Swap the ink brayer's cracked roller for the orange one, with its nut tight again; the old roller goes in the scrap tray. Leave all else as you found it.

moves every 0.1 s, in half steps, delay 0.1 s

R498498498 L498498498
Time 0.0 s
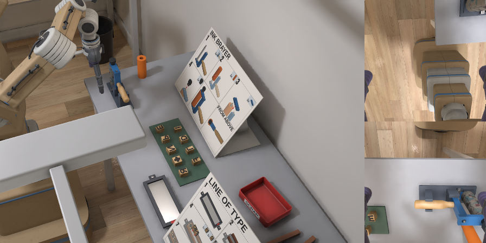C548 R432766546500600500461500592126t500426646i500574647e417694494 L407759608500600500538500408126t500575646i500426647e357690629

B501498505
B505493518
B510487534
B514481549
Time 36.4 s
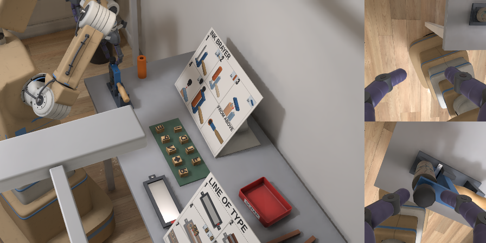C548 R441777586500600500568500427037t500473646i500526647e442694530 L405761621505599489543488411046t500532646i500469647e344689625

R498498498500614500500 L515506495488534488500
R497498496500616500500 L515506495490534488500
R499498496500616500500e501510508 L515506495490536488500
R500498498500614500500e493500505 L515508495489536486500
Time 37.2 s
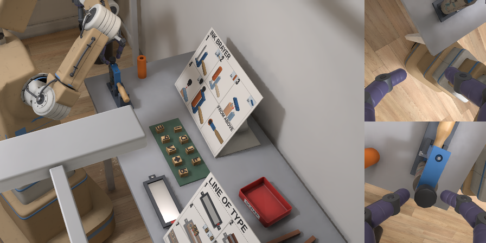C548 R441778587500600500416500446037t500473646i500526647e445698531 L414765620514594469488470405046t500532646i500469647e344696632

R499498496500616500500e499504504 L517506495493532481500
R500498498500618500500e499504504 L517506495492534479500
R498498498500618500500e499502504 L517506495492532479500
R498496498500616500500e499502504 L517506495492532479500
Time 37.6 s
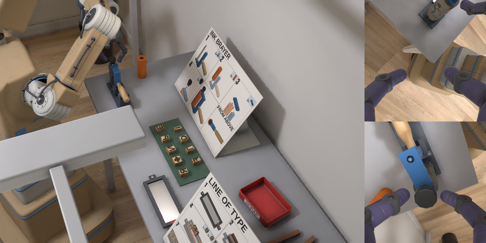C548 R441778587500600500401500516037t500473646i500526647e445698531 L417766619517590461465468412046t500532646i500469647e345698635

R497498496500614500500e501504504 L515506495494532479500
R499500496500618500500e498504502 L515508495494532477500
R500498498500614500500e501504504 L517508495493530475500
R500498498500598500500e501504504 L517508495493530475500
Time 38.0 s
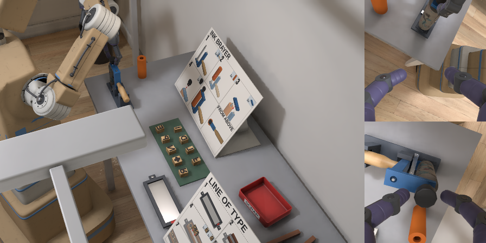C548 R441778586500600500444500583037t500473646i500526647e445697531 L421768618521585452441472424046t500532646i500469647e345702637

R500498498500576500500e500502502 L515506495493528475500
R499498496500542500500e498502500 L515508493495528474500
R497496496500516500500 L515508495495528474500
L518508497495528472500
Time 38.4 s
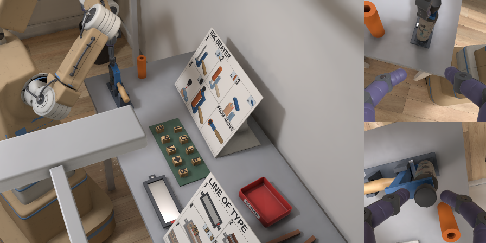C548 R441778587500600500486500599037t500473646i500526647e445697531 L425770617525579445422482440046t500532646i500469647e345705640

L518506497495526472500
L513506496495524474500
L511504494496520480500
L507502495498514486500
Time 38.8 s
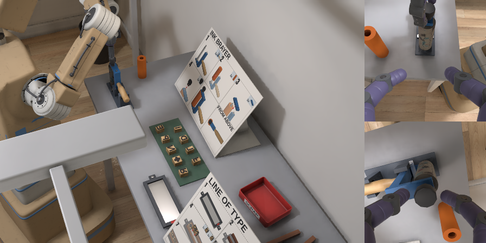C548 R441777587500600499487501599037t500473646i500526647e445697531 L429772617527573437410496457046t500532646i500469647e348709640

L503500495498508490500
hold
hold
hold
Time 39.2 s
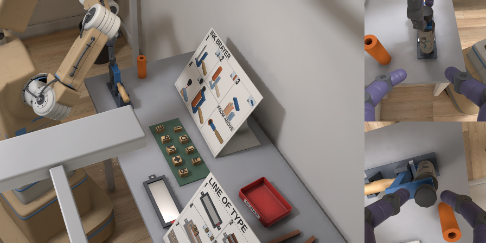C548 R441777586500600500487501599037t500473646i500526647e445697531 L429772616528571435408500460046t500532646i500469647e349710641

Rt500505500i500495500
hold
Rt500505500i500495500
Rt500505500i500495500
Rt500505500i500495500
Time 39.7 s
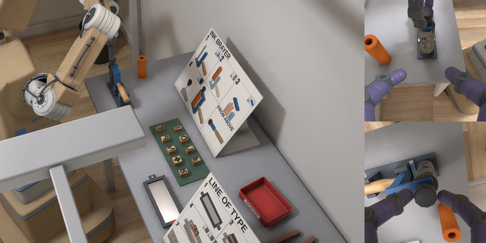C548 R441777586500600499487501599028t500478646i500522647e445697531 L429772616528571435408500460046t500532646i500469647e349710641

Rt500502500i500498500
R499498496502486500500t500505498i500491497
R500500498502458500500t500511496i500482493
R500498498500428500500t500516493i500475489
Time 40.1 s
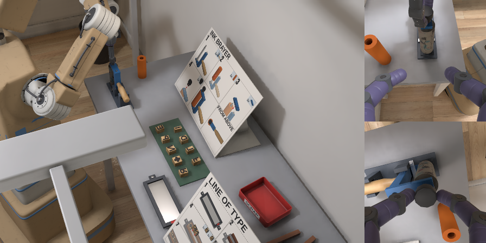C548 R441777586500600500483500599024t500480646i500520647e445697531 L429772616528571435408500460046t500532646i500469647e349710641

R498498498500404500500i500477490
R499498496500388500500t500516494i500476490
R499496496500384500500e477480496
R499496496500384500500
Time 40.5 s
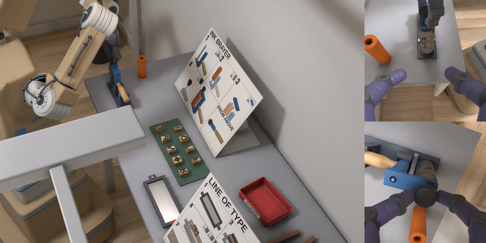C548 R441778587500600500429500570021t500481645i500519646e443695530 L429772616528571435408500460046t500532646i500469647e349710641

R497496496500382500500
R498496498500382500500
R500498498500382500500
R500498498500384500500e496500503
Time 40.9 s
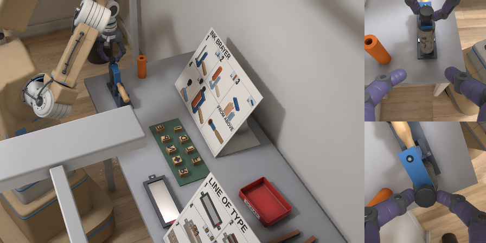C548 R441777587500600500400500495021t500481646i500519646e438691529 L429772616528571435408500460046t500532646i500469647e349710641

R499498496500382500500e503504504
R500498498500382500500e503504504
R499498496500384500500e500502502
R499498496500382500500e500502502
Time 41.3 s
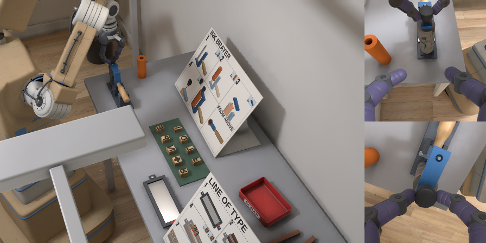C548 R441777587500600500445500416021t500481646i500519646e437690529 L429772617528571435408500460046t500532646i500469647e349710641

R499496496500384500500e501502504
R500496498500382500500e499502504
R498498498500382500500e499504504
R498498498500382500500e499504504
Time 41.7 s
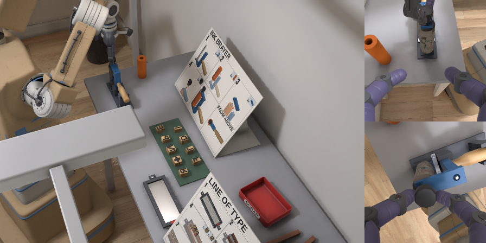C548 R441777587500600500513500401021t500481646i500519646e437690529 L429772617528571435408500460046t500532646i500469647e349710641

R499496496500382500500e503504504
R499496496500392500500e503504504
R500498498500412500500e503506504
R500496498500438500500e499504504
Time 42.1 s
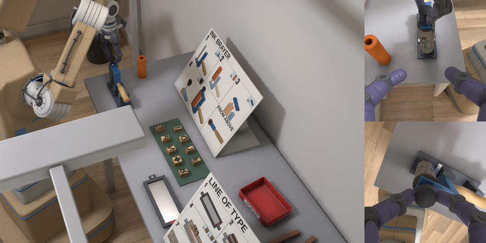C548 R441777587500600500581500442021t500481646i500519646e437690529 L429772616528571435408500460046t500532646i500469647e349710641

R500490498500470500500
R498488498
R498492498
hold
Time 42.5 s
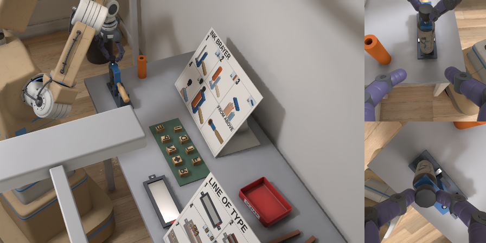C548 R441776587500600500594499467021t500481646i500519646e437690528 L429772616528571435408500460046t500532646i500469647e349710641

hold
R499488496
R501476496 L499498496
R506472491500506500500 L502500487
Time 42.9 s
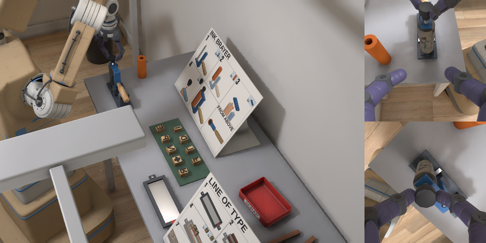C548 R441774587500600500594500466021t500481646i500519646e436689528 L429772616528571435408500460046t500532646i500469647e349710641

R514478487500514502500 L506502477
R525492479500524502500 L513502461
R534506474500530500500 L520504442
R539514469500536500500e543518490 L527508422
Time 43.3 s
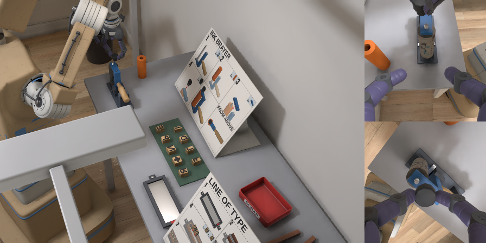C548 R446772583500600500588500453020t500482646i500518646e439688525 L432773609528571435408500460046t500532646i500469647e352710638

R543518468500540500500 L531510411500500498500
R545522468500540500500 L528510418
R545526468500540498500 L524510429
R541528468500538498500 L518516444
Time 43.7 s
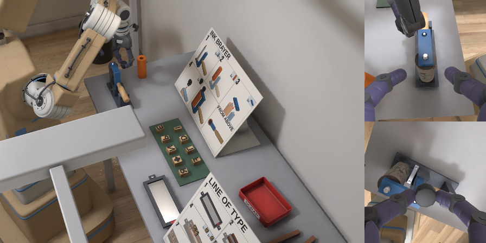C548 R455777577499600500571501430020t500482646i500518646e448692521 L438776593528571435408500460046t500532646i500469647e358710632

R541532468500540498500e547532488 L516522452
R541536468500540500500e549538487 L515530461
R541538470500538500500 L514532465
R541544468500540500500 L511528470
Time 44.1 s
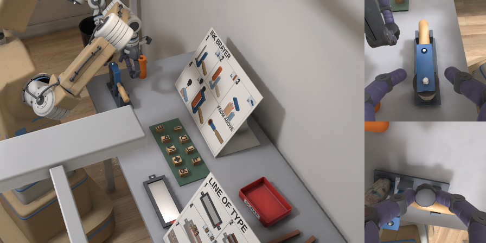C548 R463784572499600500552501415020t500482646i500518646e456696518 L442781585528571435408500460046t500532646i500469647e362712629

R541546470500540498500e544546486 L507516481
R539550471500538498500 L501506492500500500500
R537554471500538500500 L497502496
R532560474500534500500
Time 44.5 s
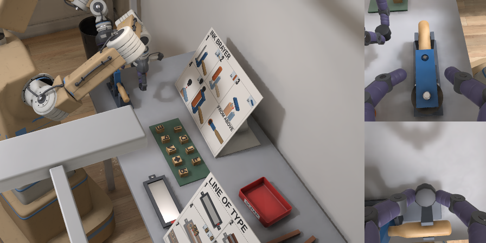C548 R472794566500600500526500403020t500482646i500518646e464705514 L444785582528571435408500460046t500532646i500469647e365714627

R525562479500528500500
R514556487500516498500e525552502
R503544495
R498530500
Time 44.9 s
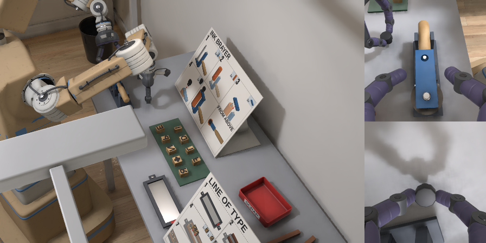C548 R477807562499600500510500400020t500482646i500518646e470714512 L444785582528571435408500460046t500532646i500469647e365715627

R496518501
hold
R496504499
L498498500
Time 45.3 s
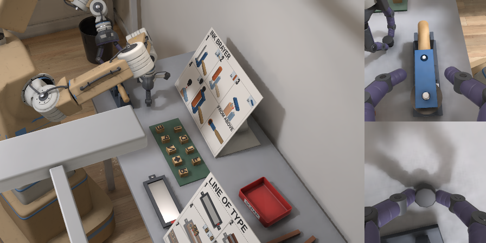C548 R478810563500600500510500400020t500482646i500518646e472717513 L444785582528571435408500460046t500532646i500469647e365715627

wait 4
L496496503
hold
hold
hold
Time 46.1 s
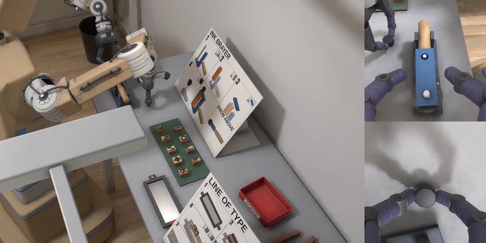C548 R478810563500600500510500400020t500481646i500518646e472717513 L443785582528571435408500460046t500532646i500469647e365715628

R498498498
hold
hold
hold
R498496498
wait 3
Ri500479492 Lt500499500i500502500
R496498501t500508498i500490497 Lt500495500i500505500
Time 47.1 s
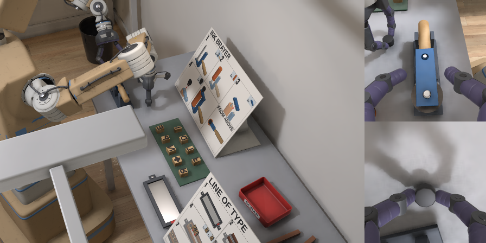C548 R478810562500600500510500400020t500481646i500518646e472717512 L444784582528571435408500460046t500532646i500469647e365715627

Rt500499500i500499500 Li500505500
Rt500498500i500502500 Lt500495500i500505500
Rt500496500i500504500 Lt500495500i500505500
Rt500488500i500511500 Lt500495500i500505500
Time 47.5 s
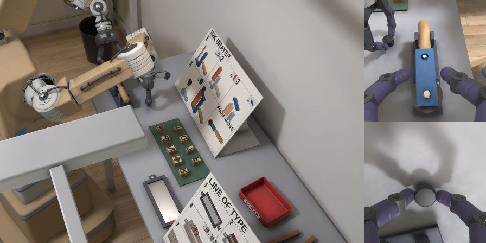C548 R478810563500600500510500400026t500479646i500521646e472717512 L444784582528571435408500460033t500525646i500475647e365715628

Rt500481500i500520500 Lt500495500i500505500
Rt500486500i500515500 Lt500495500i500505500
Lt500495500i500505500
Ri500502500 Lt500495500i500505500
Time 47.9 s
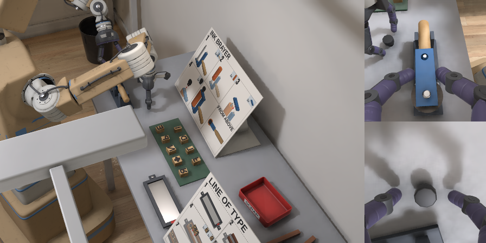C548 R478810563500600500510500400058t500462646i500537647e472717512 L443785582528571435408500460023t500520646i500480647e365715628

Lt500499499i500502499
Lt500489495i500518493
Lt500479490i500532484
Lt500473486i500538477
Li500537478
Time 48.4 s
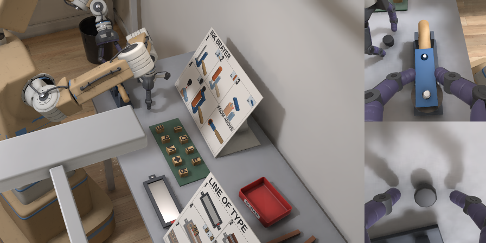C548 R478810563500600500510500400060t500462646i500538647e472717512 L444785582528571435408500460018t500518645i500483646e365715627

R498492498 L496492499t500473486i500537478
R498486498 L496482499
R496470499502502502500 L498470498t500474487
R492448501502506502500 L498462500
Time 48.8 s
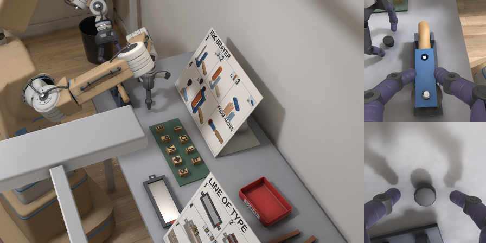C548 R478808562500600500510500400060t500462646i500538647e471716511 L443783582528571435408500460017t500517645i500483646e364713627

R489442504507512503500 L494450501
R481446507511520506500 L487440504
R475458507514526510500 L472448511
R471464507516530511500 L451470523
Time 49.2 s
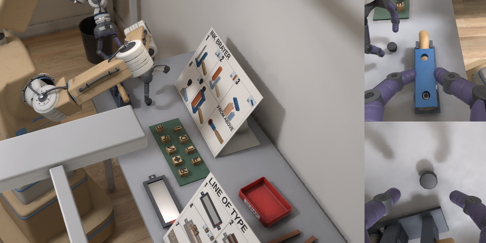C548 R476799563498600505502505400060t500462646i500538647e471712507 L443774582528571435408500460017t500517645i500483646e362709627

R469468508516532511500 L427488535
R469468508517532513500 L408492545
R469468508515532516500 L407494547
R469470508515532516500 L417494545
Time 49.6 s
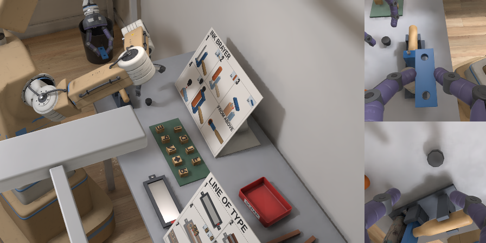C548 R469792566491598520476517404060t500462646i500538647e474713497 L427770590529571435408501460017t500517645i500483646e346700635

R471474507515532518500 L435496536
R471476507516532520500 L457496522
R473478507514532520500 L477498510
R475482507514530520500 L490498502
